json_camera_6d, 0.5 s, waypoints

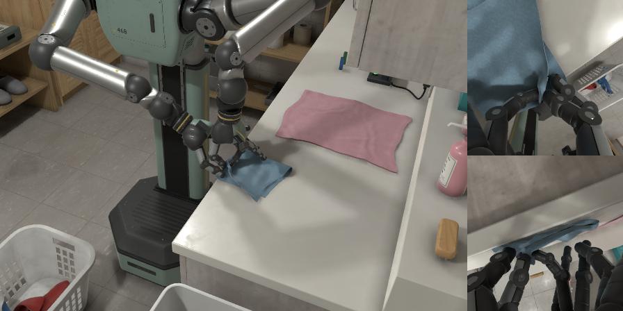R -12 10 1329, 78 62 12, 49 -71 51, 81, tips 0 -50 145, 23 103 129, 0 49 146, -23 103 129. L -22 22 1308, -8 79 60, -91 20 -37, 1, tips 0 5 142, 23 -104 128, 0 -14 145, -23 -105 127. Camera 1759, 3 -78 -62
{"right": {"position": [-0.012, 0.010, 1.329], "rotation": [-0.397, 0.335, 0.855, 0.487, -0.712, 0.505], "gripper": 0.081, "thumb": [0.000, -0.050, 0.145], "index": [0.023, 0.103, 0.129], "middle": [0.000, 0.049, 0.146], "ring": [-0.023, 0.103, 0.129]}, "left": {"position": [-0.022, 0.022, 1.308], "rotation": [0.410, 0.578, -0.706, -0.909, 0.195, -0.369], "gripper": 0.001, "thumb": [0.000, 0.005, 0.142], "index": [0.023, -0.104, 0.128], "middle": [0.000, -0.014, 0.145], "ring": [-0.023, -0.105, 0.127]}}

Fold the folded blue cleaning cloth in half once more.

{"right": {"position": [-0.013, 0.012, 1.331], "rotation": [-0.397, 0.325, 0.858, 0.487, -0.718, 0.498], "gripper": 0.083, "thumb": [0.000, -0.052, 0.145], "index": [0.023, 0.103, 0.129], "middle": [0.000, 0.049, 0.146], "ring": [-0.023, 0.102, 0.129]}, "left": {"position": [-0.015, 0.021, 1.317], "rotation": [0.411, 0.578, -0.706, -0.909, 0.197, -0.368], "gripper": 0.000, "thumb": [0.000, 0.001, 0.140], "index": [0.023, -0.103, 0.128], "middle": [0.000, -0.002, 0.140], "ring": [-0.023, -0.106, 0.126]}}
